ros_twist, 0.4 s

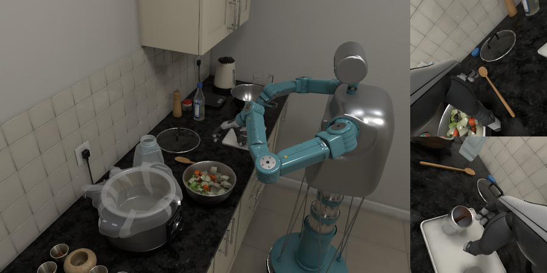R 489 -115 1018, 0 0 -100, 87 50 0, 55, tips 15 11 124, 21 82 125, 4 81 126. L 505 180 1091, 0 0 -100, -100 0 0, 96, tips 15 12 123, 21 -106 124, 4 -106 125. Base. Camera 137 1398 1947, 31 -78 -55, -92 -39 3

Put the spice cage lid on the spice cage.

right_twist: {linear: {x: -0.009, y: -0.196, z: -0.043}, angular: {x: 0.00, y: 0.00, z: 0.00}}
right_gripper: {position: 0.057}
right_thumb: {thumb_x: 0.000, thumb_y: 0.000, thumb_z: 0.000}
right_index: {index_x: 0.000, index_y: 0.000, index_z: 0.000}
right_middle: {middle_x: 0.000, middle_y: 0.000, middle_z: 0.000}
left_twist: {linear: {x: 0.000, y: 0.000, z: 0.000}, angular: {x: 0.00, y: 0.00, z: 0.00}}
left_gripper: {position: 0.096}
left_thumb: {thumb_x: 0.000, thumb_y: 0.000, thumb_z: 0.000}
left_index: {index_x: 0.000, index_y: 0.000, index_z: 0.000}
left_middle: {middle_x: 0.000, middle_y: 0.000, middle_z: 0.000}
cmd_vel: {linear: {x: 0.000, y: 0.000}, angular: {z: 0.000}}
